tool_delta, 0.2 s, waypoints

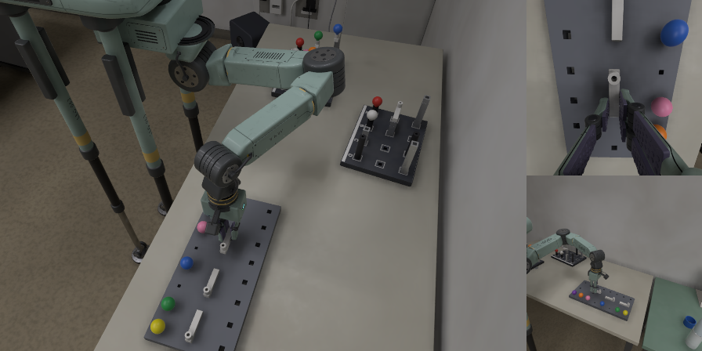R -92 818 489, 0 100 0, -96 0 27, 13. Base. Camera 876, -1 78 63, 100 1 0

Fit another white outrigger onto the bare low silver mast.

R476484480500500491487 B500500500
